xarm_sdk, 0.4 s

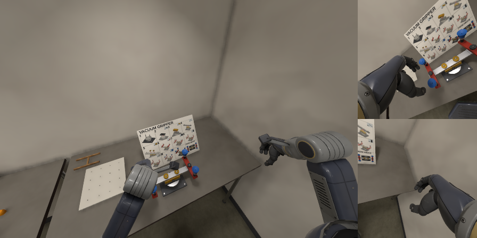R 393 -391 366, 0 0 -100, 92 -39 0, 44, tips 15 18 124, 24 76 125, 6 76 125, -10 40 66, -22 39 59. L 380 104 283, 0 0 -100, -94 -34 0, 57, tips 14 -11 125, 24 -82 125, 6 -82 126, -10 -40 66, -21 -39 59. Base. Camera 119 -7 801, 79 -5 -61, -7 -100 0
right.set_servo_cartesian([393.3, -391.5, 365.9, 180.0, -0.1, 67.1])
right.set_gripper_position(387)
right.move_thumb(14.6, 17.6, 124.2)
right.move_index(23.9, 76.4, 125.2)
right.move_middle(6.3, 76.2, 125.4)
right.move_ring(-9.8, 40.1, 65.9)
right.move_little(-21.5, 38.8, 59.3)
left.set_servo_cartesian([380.5, 103.7, 282.7, -179.8, 0.1, -70.1])
left.set_gripper_position(501)
left.move_thumb(14.5, -10.6, 124.6)
left.move_index(23.5, -82.2, 125.5)
left.move_middle(6.5, -82.2, 125.6)
left.move_ring(-9.6, -39.9, 65.7)
left.move_little(-21.3, -39.2, 59.3)
base.move(0.0, 0.0, 0.0)

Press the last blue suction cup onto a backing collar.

finish()
